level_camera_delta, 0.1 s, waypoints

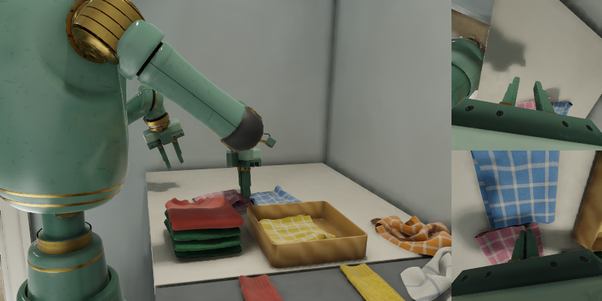R 57 382 1081, 8 98 -17, 48 -18 -86, 2. L -156 330 1213, 29 94 20, 89 -34 29, 30. Base. Camera 1222, 0 24 97, 100 -1 0

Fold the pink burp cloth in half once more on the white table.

R501507498499498498498 L500501499 B500500500
